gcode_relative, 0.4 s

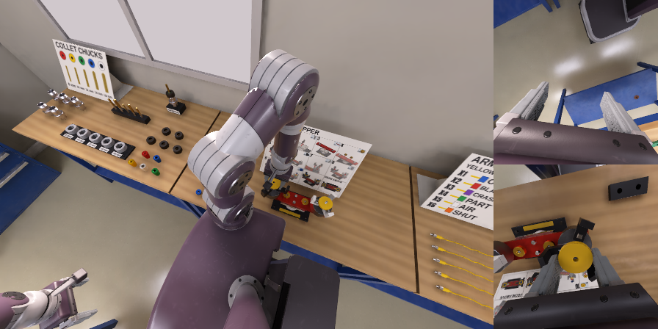R -35 -386 187, 0 0 -100, 100 -1 0, 54. L 397 195 182, 0 0 -100, -84 54 0, 89. Base. Head -69 61. Camera -36 -63 866, 17 -46 -87, -93 -36 0

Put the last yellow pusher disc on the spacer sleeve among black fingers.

T1 G91 G1 X-0.4 Y-1.8 Z-0.7 A0.0 B0.0 C0.0 S44.6
